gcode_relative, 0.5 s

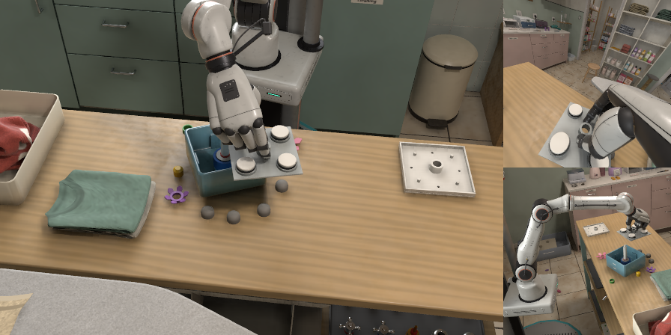R 693 230 181, -16 30 -94, 90 43 -2, 12, tips 21 43 176, 22 88 178, 9 64 89, -14 60 80, -31 59 72. Camera 1607 500 1087, -66 -22 -72, -32 95 1

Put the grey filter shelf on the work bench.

G91 G1 X46.2 Y81.5 Z-67.5 A0.1 B0.0 C-6.4 S0.0
